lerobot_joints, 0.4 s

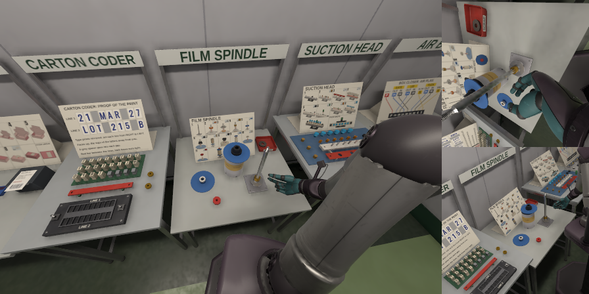R joints 21 27 -10 129 73 55 1, 420 20 220, 24 96 -15, 32 -22 -92, 21, tips 15 29 124, 23 65 125, 6 65 125, -10 40 66, -21 39 60. Torso joints 663. Base. Head 13 48. Camera 18 171 827, 65 15 -74, 22 -98 0
{"j1.pos": 21.4, "j2.pos": 27.0, "j3.pos": -9.6, "j4.pos": 129.1, "j5.pos": 73.2, "j6.pos": 55.3, "j7.pos": 0.8, "grip.pos": 22, "thumb_x.pos": 14.8, "thumb_y.pos": 29.0, "thumb_z.pos": 124.0, "index_x.pos": 23.4, "index_y.pos": 64.9, "index_z.pos": 125.4, "middle_x.pos": 6.1, "middle_y.pos": 65.3, "middle_z.pos": 125.1, "ring_x.pos": -9.7, "ring_y.pos": 40.2, "ring_z.pos": 65.8, "little_x.pos": -21.4, "little_y.pos": 39.3, "little_z.pos": 59.5, "t1.pos": 662.8, "forward.pos": 0.0, "left.pos": 0.0, "turn_left.pos": 0.0, "pan.pos": 12.8, "tilt.pos": 48.0}

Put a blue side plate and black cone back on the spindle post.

{"j1.pos": 21.7, "j2.pos": 30.5, "j3.pos": -5.3, "j4.pos": 133.6, "j5.pos": 87.0, "j6.pos": 58.2, "j7.pos": 6.4, "grip.pos": 22, "thumb_x.pos": 14.6, "thumb_y.pos": 28.7, "thumb_z.pos": 124.0, "index_x.pos": 23.4, "index_y.pos": 65.1, "index_z.pos": 125.4, "middle_x.pos": 6.1, "middle_y.pos": 65.5, "middle_z.pos": 125.1, "ring_x.pos": -9.8, "ring_y.pos": 40.2, "ring_z.pos": 65.9, "little_x.pos": -21.0, "little_y.pos": 39.2, "little_z.pos": 59.0, "t1.pos": 662.8, "forward.pos": 0.0, "left.pos": 0.1, "turn_left.pos": 0.0, "pan.pos": 12.7, "tilt.pos": 48.0}
